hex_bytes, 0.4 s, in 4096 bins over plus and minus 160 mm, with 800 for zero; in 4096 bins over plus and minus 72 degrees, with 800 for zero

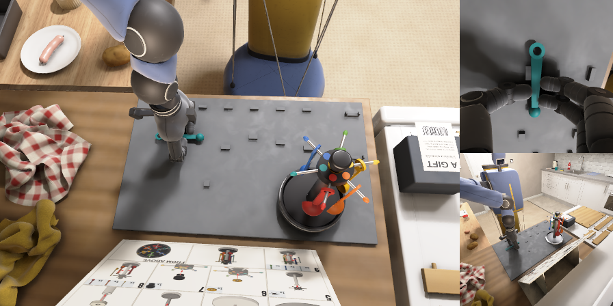R -147 694 333, 0 100 8, 7 -8 99, 9, tips 0 -18 157, 15 14 159, -15 14 159. Base. Camera 1555, -5 92 38, 100 5 0

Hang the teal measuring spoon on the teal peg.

7FF8047A9800800800FFF80080D8028007EC8048007EB804800800800
